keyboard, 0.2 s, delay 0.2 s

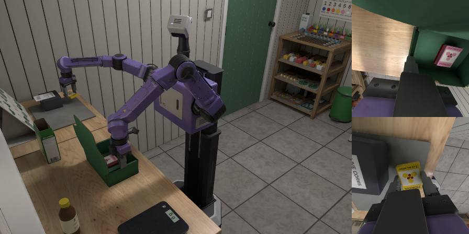R -685 840 1667, -1 100 0, 56 1 83, 55. L -225 816 941, 0 100 0, -63 0 78, 0. Base. Camera 904, 0 52 85, 100 -1 0

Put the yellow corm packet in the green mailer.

R> x9
